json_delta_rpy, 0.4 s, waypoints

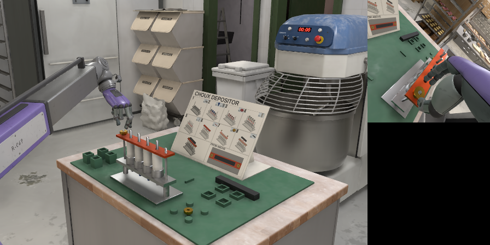R 718 369 1124, 0 0 -100, 13 -99 0, 38, tips 15 21 122, 24 74 123, 6 74 123, -8 31 78, -18 33 70. Base. Camera -36 -784 1550, 65 70 -30, 74 -68 0

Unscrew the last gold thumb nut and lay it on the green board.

{"arm": {"position": {"x": 0.2, "y": 1.3, "z": -26.7}, "rotation": {"roll": 0.0, "pitch": 0.0, "yaw": 0.1}, "thumb": {"thumb_x": -0.1, "thumb_y": 0.1, "thumb_z": 0.0}, "index": {"index_x": 0.0, "index_y": 0.2, "index_z": 0.0}, "middle": {"middle_x": 0.0, "middle_y": 0.6, "middle_z": 0.0}, "ring": {"ring_x": 0.0, "ring_y": -0.1, "ring_z": -0.2}, "little": {"little_x": 0.2, "little_y": 0.2, "little_z": 0.4}}, "base": {"forward": 0.0, "left": -0.2, "turn_left": 0.0}}
